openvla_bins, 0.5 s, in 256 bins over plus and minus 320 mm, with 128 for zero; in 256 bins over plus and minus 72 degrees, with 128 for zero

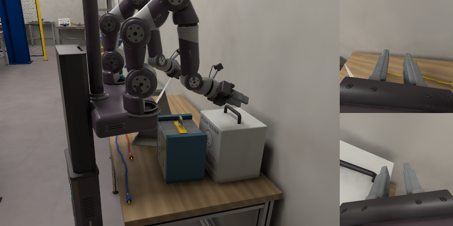R 269 -43 1021, 88 32 36, 45 -24 -86, 31. L 87 -202 1406, 66 17 73, 41 73 -54, 31. Base. Camera 674, 2 -93 -37

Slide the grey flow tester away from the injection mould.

125 129 133 113 79 99 84 149 146 92 144 180 154 85 128 128 128
